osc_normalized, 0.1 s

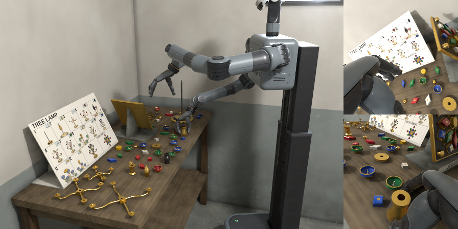R 483 -227 28, -7 47 -88, 99 14 0, 31, tips 16 22 123, 26 70 125, 6 70 124, -13 40 60. L 605 -20 342, 0 0 -100, -100 0 0, 96, tips 17 13 122, 29 -106 123, 6 -107 125, -18 -107 121. Base. Camera 570 1628 810, -1 -94 -34, -100 1 -2

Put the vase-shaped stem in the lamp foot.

[0.000, 0.000, 0.030, 0.000, 0.000, 0.000, 0.66, 0.000, 0.000, 0.000, 0.000, 0.000, 0.000, 0.000, 0.000, 0.000, 0.000, 0.000, 0.000, 0.000, 0.000, 0.000, 0.000, 0.000, 0.000, -1.00, 0.000, 0.000, 0.000, 0.000, 0.000, 0.000, 0.000, 0.000, 0.000, 0.000, 0.000, 0.000, 0.000, 0.000, 0.000]
